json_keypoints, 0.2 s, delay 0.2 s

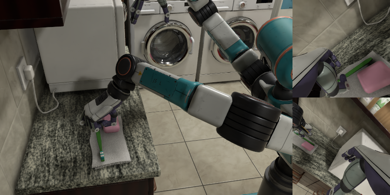R 518 -274 296, 0 0 -100, 100 0 0, 93, tips 15 -10 122, 21 103 119, 4 105 123, -13 105 119, -28 101 98. L 716 -13 60, 0 0 -100, -99 -13 0, 9, tips 17 -28 104, 18 -68 105, 6 -35 86, -8 -30 77, -18 -32 69. Camera 679 613 592, -13 -82 -56, -99 16 0
{"right": {"points": [518.5, -274.4, 415.8, 461.7, -274.3, 295.9, 574.8, -274.4, 295.7], "thumb": [14.8, -9.7, 122.0], "index": [21.3, 103.4, 119.1], "middle": [3.9, 105.1, 122.9], "ring": [-12.6, 105.4, 119.5], "little": [-28.4, 101.5, 98.4]}, "left": {"points": [716.0, -13.5, 180.3, 701.4, -15.2, 60.3, 730.4, -11.5, 60.3], "thumb": [17.5, -27.6, 104.1], "index": [17.6, -68.1, 105.3], "middle": [6.2, -35.5, 86.0], "ring": [-8.1, -30.1, 76.6], "little": [-18.1, -31.9, 68.6]}}

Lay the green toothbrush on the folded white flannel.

{"right": {"points": [518.1, -274.1, 416.0, 461.4, -274.0, 296.1, 574.5, -274.2, 296.0]}, "left": {"points": [671.5, 5.2, 239.1, 645.8, 2.1, 119.2, 696.8, 8.6, 119.1], "thumb": [14.9, -11.7, 111.2], "index": [15.0, -82.7, 111.3], "middle": [6.1, -35.8, 86.6], "ring": [-9.1, -31.1, 77.6], "little": [-17.9, -32.5, 69.8]}}
